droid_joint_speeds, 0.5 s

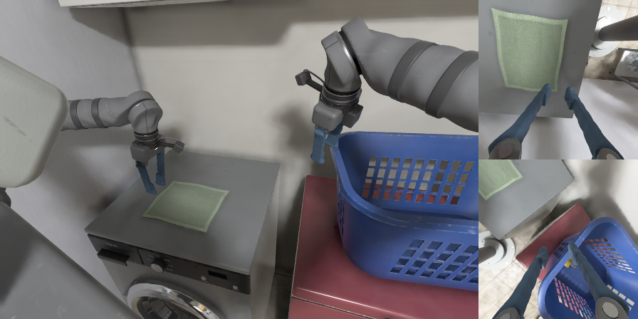R joints 114 33 -93 95 -115 98 -42, 604 -107 324, 37 13 -92, 90 -27 33, 44. L joints 109 67 -105 118 -122 116 -67, 431 351 161, -4 9 -99, -98 -19 2, 30. Camera 73 -205 620, 71 46 -53, 52 -85 -5

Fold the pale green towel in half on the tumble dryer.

[-0.29, -0.24, 0.12, 0.07, 0.12, -0.22, 0.11, 0.69, -0.20, 0.01, -0.26, 0.04, -0.42, -0.04, 0.18, 0.76]
